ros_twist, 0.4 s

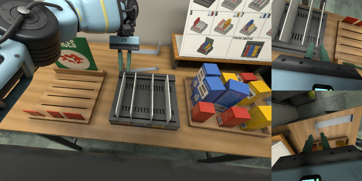R 511 -577 952, 0 0 -100, -100 2 0, 26. L 543 82 939, -59 1 -81, 2 100 -1, 20. Base. Camera 195 6 1277, 58 5 -81, 8 -100 0

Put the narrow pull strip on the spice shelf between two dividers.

right_twist: {linear: {x: 0.000, y: 0.000, z: 0.000}, angular: {x: 0.00, y: 0.00, z: 0.00}}
right_gripper: {position: 0.026}
left_twist: {linear: {x: 0.008, y: 0.000, z: 0.018}, angular: {x: 0.00, y: 0.00, z: 0.00}}
left_gripper: {position: 0.020}
cmd_vel: {linear: {x: 0.000, y: 0.000}, angular: {z: 0.000}}
